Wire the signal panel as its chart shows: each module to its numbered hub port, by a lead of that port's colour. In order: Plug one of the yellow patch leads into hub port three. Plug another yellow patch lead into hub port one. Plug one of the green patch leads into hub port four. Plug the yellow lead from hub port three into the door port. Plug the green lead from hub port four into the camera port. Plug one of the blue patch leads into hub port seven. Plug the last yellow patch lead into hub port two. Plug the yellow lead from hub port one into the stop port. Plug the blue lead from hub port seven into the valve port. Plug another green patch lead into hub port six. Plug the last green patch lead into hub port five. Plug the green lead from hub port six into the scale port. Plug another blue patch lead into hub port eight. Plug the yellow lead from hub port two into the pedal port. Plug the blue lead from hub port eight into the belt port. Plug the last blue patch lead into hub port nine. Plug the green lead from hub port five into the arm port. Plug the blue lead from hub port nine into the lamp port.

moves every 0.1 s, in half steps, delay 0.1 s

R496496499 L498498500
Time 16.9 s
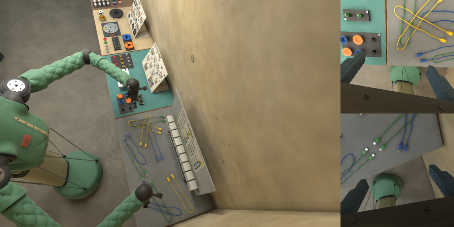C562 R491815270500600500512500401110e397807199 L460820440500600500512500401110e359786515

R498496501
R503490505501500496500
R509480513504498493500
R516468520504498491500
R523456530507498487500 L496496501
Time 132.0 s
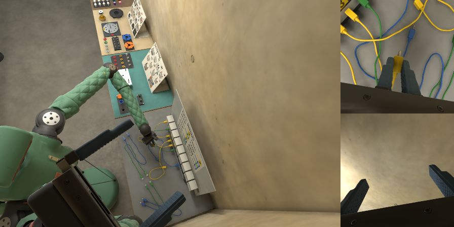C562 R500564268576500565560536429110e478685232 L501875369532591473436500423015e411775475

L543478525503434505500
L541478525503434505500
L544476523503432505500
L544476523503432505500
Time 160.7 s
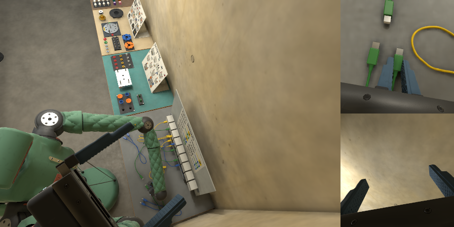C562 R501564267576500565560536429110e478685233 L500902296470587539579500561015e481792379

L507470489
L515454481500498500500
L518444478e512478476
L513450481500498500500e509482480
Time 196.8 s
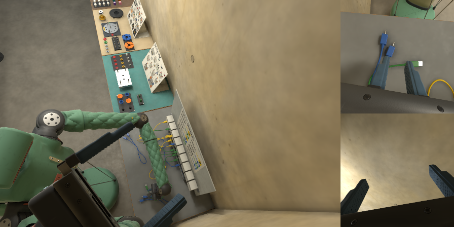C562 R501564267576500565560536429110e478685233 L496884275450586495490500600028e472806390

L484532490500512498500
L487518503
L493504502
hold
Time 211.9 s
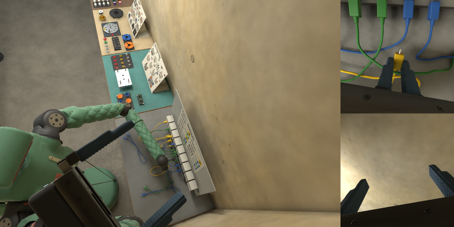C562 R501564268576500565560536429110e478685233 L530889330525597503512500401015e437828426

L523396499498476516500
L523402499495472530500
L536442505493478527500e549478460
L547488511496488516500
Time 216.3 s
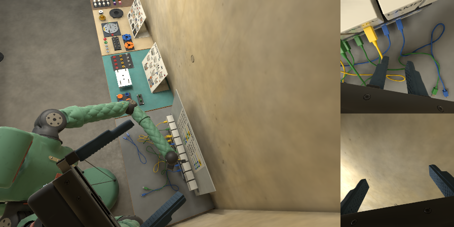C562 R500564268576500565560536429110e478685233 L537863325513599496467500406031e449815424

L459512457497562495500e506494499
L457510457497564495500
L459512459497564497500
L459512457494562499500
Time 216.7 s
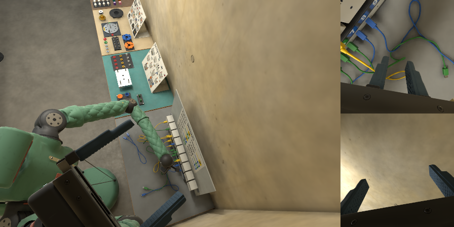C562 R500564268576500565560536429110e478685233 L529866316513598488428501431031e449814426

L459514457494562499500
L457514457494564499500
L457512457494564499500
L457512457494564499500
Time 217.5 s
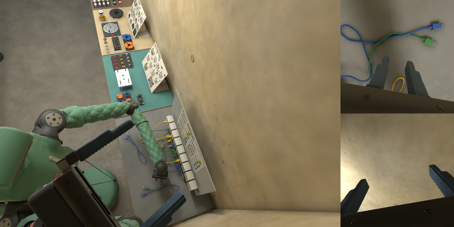C562 R500564268576500565560536429110e478685233 L513873299497597475401500515031e451815422

L459512459495564503500
L459514459495562503500
L459512459495562503500
L457512459495564503500
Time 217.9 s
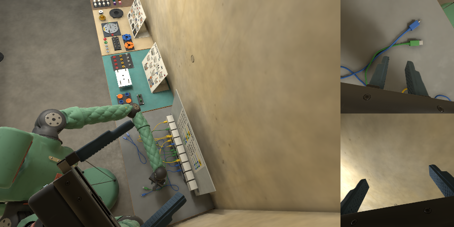C562 R501564268576500565560536429110e478685233 L504876290483596476418500558031e455814416

L458512461497562503500
L459512459497564503500
L458516461497562503500
L459532467499548504500
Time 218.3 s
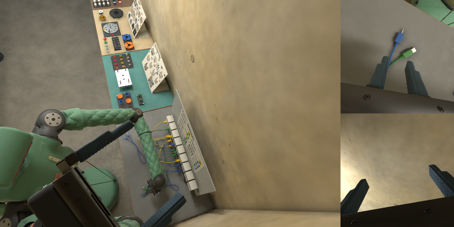C562 R500564268576500565560536429110e478685233 L496880282472595484452500588031e460815407

L461546474499534504500e511514453
L473544485500518502500
L481536493
L488520499
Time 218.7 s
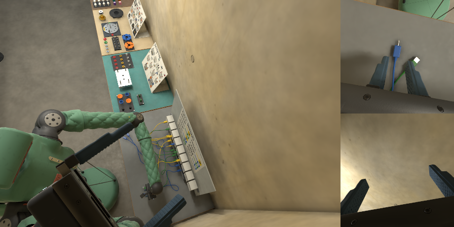C562 R501564267576500565560536429110e478685233 L490888277467594491473500596031e463817399

L494506501
hold
hold
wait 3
L500498502
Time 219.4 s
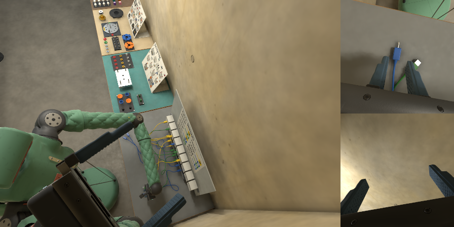C562 R501564267576500565560536429110e478685233 L489891277467594490472500596031e462818398

hold
L498496501
hold
hold
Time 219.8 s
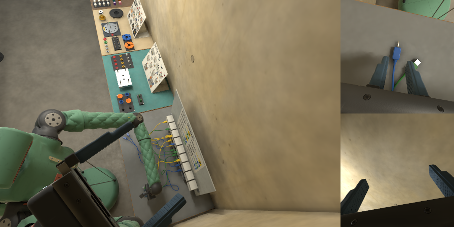C562 R500564267576500565560536429110e478685233 L489890277467594490472500596031e462818398

L494512499
L490526498500498500500
L487538495500496498500
L487542493500496498500
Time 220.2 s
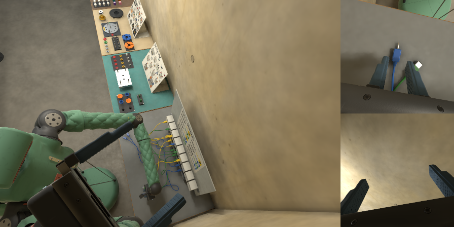C562 R500564267576500565560536429110e478685233 L488894277467594490471500596031e461820398

L485538492500496500500
L489530495
L494514499
hold
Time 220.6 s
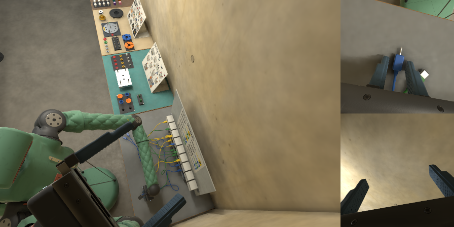C562 R500564267576500565560536429110e478685233 L486902275467594490469500595031e459824396

L498498501
L498498501500500498469
hold
hold
hold
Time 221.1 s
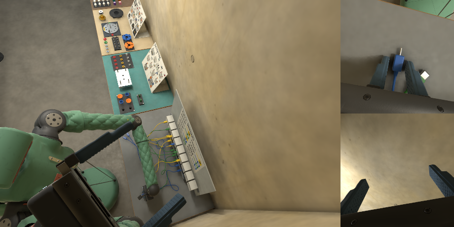C562 R500564267576500565560536429110e478685233 L486902276468594490469500595020e459824396

L500496500
L504484501500498500500
L510468502
L515448506500498500500
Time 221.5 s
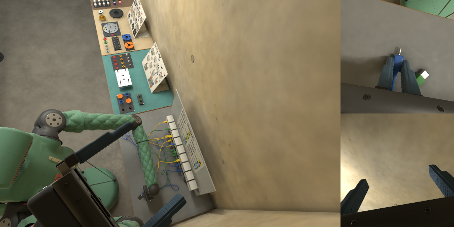C562 R501564267576500565560536429110e478685233 L486901276468594490469500595015e459824396

L519436507500498500500
L517442506
L512460503
L506478501
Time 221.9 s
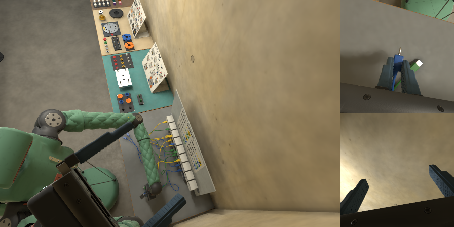C562 R500564267576500565560536429110e478685233 L490891277468594489468500595015e461819399

hold
hold
L504486501500490500500
L512476501500478500500e503494505
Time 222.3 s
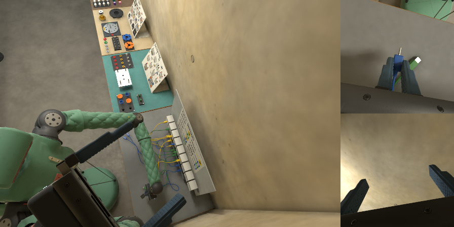C562 R501564267576500565560536429110e478685233 L491888277468594489468500595015e462818399

L522468501500464500500e499494512
L531466501500450500500e494498515
L537472501500440500500
L541480502500436500500
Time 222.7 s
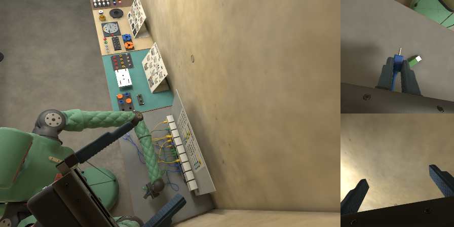C562 R500564267576500565560536429110e478685233 L496883277471594482446500584015e461817402

L543486502498436500500
L543486502498436500500
L541486500500434498500
L539484499500436498500
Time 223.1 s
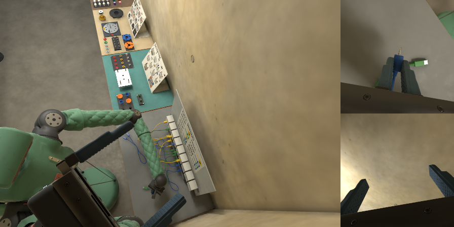C562 R501564267576500565560536429110e478685233 L505880278482594470414500551015e457819406

L541484500500436500500
L541484500500436500500
L541486502500436498500
L541484502500436498500
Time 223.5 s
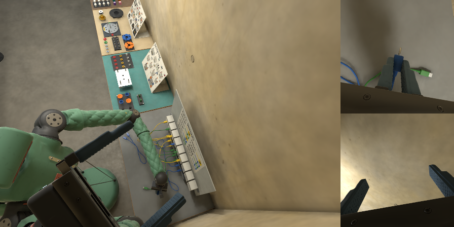C562 R500564268576500565560536429110e478685233 L514877278497594466400499506015e455822408

L541486502500436500500e500510482
L541486500500436500500
L541486500500436500500
L541484502500436498500
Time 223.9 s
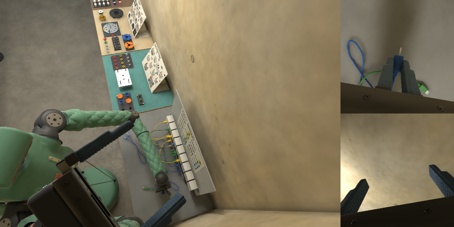C562 R500564268576500565560536429110e478685233 L523874279513594468408499461015e453824406

L543482502502434499500
L541484502500436500500
L539486501500436500500
L540486504500434498500
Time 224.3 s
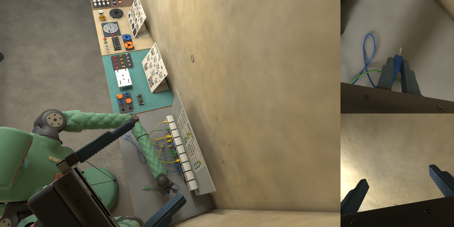C562 R501564267576500565560536429110e478685233 L532872279525594477435499424015e453828400

L541484502502436499500
L541484502502436499500e519506441
L541484502500434500500e520502437
L541484502500436500500
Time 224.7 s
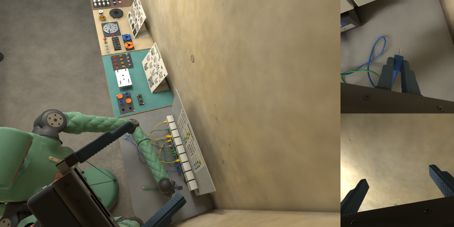C562 R500564267576500565560536429110e478685233 L541869280533594492477500403015e455831390

L542482504500436500500
L542488504502442499500
L547504509502460499500
L551522512500480498500
